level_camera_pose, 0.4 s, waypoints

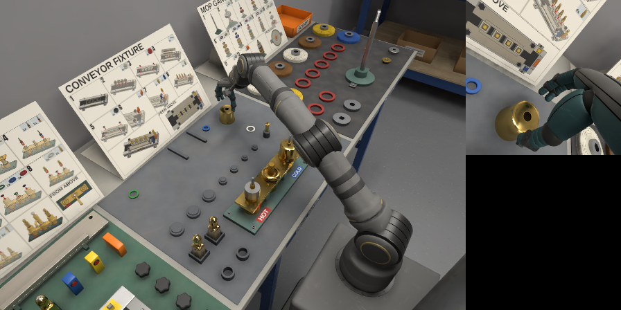R -25 709 920, 0 100 0, -58 0 81, 59, tips 13 3 105, 20 75 105, 5 75 105. Base. Camera 779, 0 72 69, 100 1 0
R494677480500600500442500581059t500500500i500500500m500500500 B500500500

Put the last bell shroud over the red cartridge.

R494685480500600500442500582059t500501500
